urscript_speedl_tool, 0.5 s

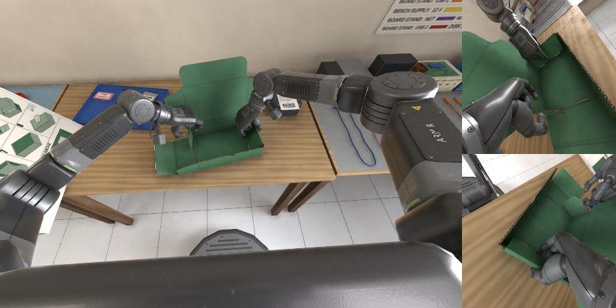R 83 579 446, 33 94 8, -91 34 -22, 17, tips 16 25 124, 15 71 125, 7 43 66, -10 41 59, -22 41 54. L -149 538 414, -3 99 14, -89 4 -45, 18, tips 16 -22 107, 17 -68 108, 6 -43 69, -10 -41 60, -21 -39 54. Base. Head -3 58. Camera 1405, 0 86 52, 100 0 0

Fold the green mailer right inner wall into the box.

speedl(in_tool([0.000, 0.000, 0.000, 0.00, 0.00, 0.00]), a=5) # right
rq_move(250) # right
set_thumb([-0.001, -0.002, -0.001]) # right
set_index([-0.002, 0.001, -0.001]) # right
set_middle([0.000, 0.002, -0.002]) # right
set_ring([0.001, 0.002, -0.002]) # right
set_little([0.000, 0.001, -0.003]) # right
speedl(in_tool([0.027, 0.008, -0.028, -0.09, 0.19, -0.89]), a=5) # left
rq_move(84) # left
set_thumb([0.001, 0.051, 0.032]) # left
set_index([-0.002, -0.055, 0.034]) # left
set_middle([0.000, 0.001, 0.007]) # left
set_ring([0.000, 0.000, 0.002]) # left
set_little([-0.001, 0.001, 0.004]) # left
set_base([0.000, 0.000, 0.000])
set_head([0.00, 0.00])
